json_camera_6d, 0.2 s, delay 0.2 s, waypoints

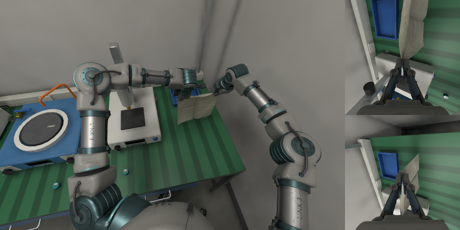R 234 -118 790, -8 19 98, 19 97 -17, 2. L 40 -89 773, -9 20 98, 19 97 -18, 3. Base. Camera 1636, 0 -58 -81
{"right": {"position": [0.234, -0.118, 0.790], "rotation": [0.978, -0.172, 0.116, 0.190, 0.967, -0.171], "gripper": 0.002}, "left": {"position": [0.040, -0.089, 0.773], "rotation": [0.978, -0.169, 0.122, 0.189, 0.965, -0.180], "gripper": 0.003}, "base": [0.000, 0.000, 0.000]}

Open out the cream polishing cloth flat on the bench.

{"right": {"position": [0.234, -0.118, 0.790], "rotation": [0.978, -0.172, 0.116, 0.190, 0.967, -0.171], "gripper": 0.006}, "left": {"position": [0.039, -0.089, 0.773], "rotation": [0.977, -0.171, 0.125, 0.193, 0.964, -0.184], "gripper": 0.006}, "base": [0.000, 0.000, 0.000]}
